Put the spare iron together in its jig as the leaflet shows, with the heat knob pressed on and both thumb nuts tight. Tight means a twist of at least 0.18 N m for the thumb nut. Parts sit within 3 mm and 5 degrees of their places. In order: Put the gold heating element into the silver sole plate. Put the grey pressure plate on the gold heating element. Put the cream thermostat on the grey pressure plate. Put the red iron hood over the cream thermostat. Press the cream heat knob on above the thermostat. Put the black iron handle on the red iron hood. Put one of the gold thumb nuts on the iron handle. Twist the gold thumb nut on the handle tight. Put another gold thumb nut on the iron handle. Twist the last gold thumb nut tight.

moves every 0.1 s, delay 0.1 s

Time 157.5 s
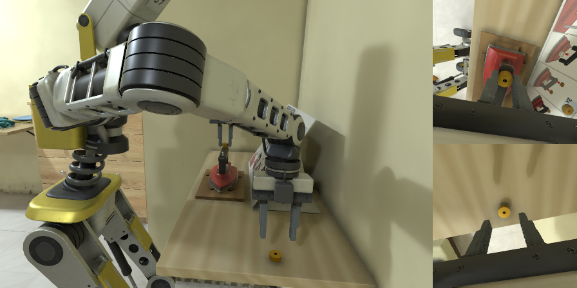C514 R532577368498599489599500490048e485497326 L508559482500600500600500492023e473495545

L501500500500503500500
L501500500500518500494
L501500500500536500500
L501500500500548500500
L501500500500554500500e500500500
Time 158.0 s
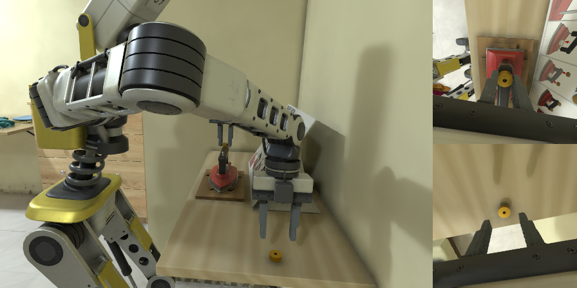C514 R532577368498599489599500490048e485497326 L508559482500600500593500464023e473496545

L501500500500557500500e500499500
L501500500500557500500e501502500
L501500500500557500500e501503500
L501501500500557500500e501502500
L501500500500557500500e501502500
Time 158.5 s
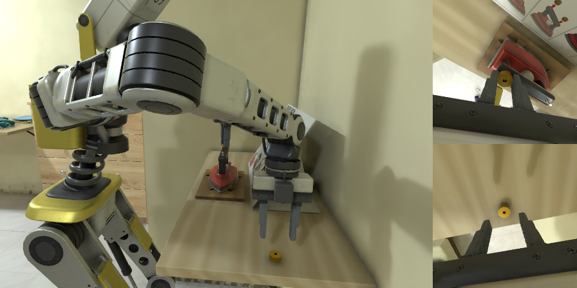C514 R532577368498599489599500490048e485497326 L508559482500600500513500401023e474497545

L501500500500557500500e500502500
L501500500500557500500e500502500
L501500500500557500500e500503501
L501500500500557500500e500502502
L501500500500557500500e500502501
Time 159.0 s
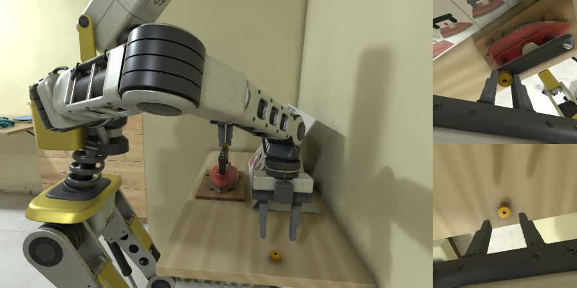C514 R532577368498599489599500490048e484498326 L508559482500600500418500443023e474498545

L501500500500557500500e500502501
L501500500500557500500e500502501
L500500500500557500500e500502501
L500500500500557500500e500502501
L500500500500557500500e499502502
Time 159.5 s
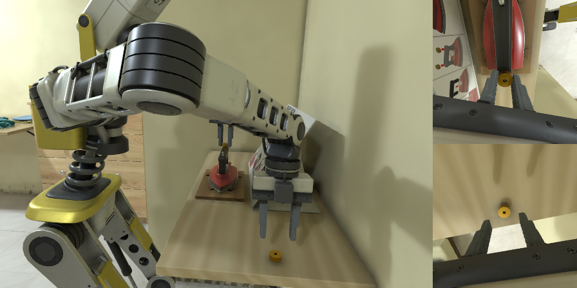C514 R532577368498599489599500490048e485498326 L508559482500600500412500547023e474500545

L500500500500557500500e499502501
L500500500500557500500e499502501
L500500500500557500500e500502501
L500500500500557500500e500502501
L501500500500556500500e500502500
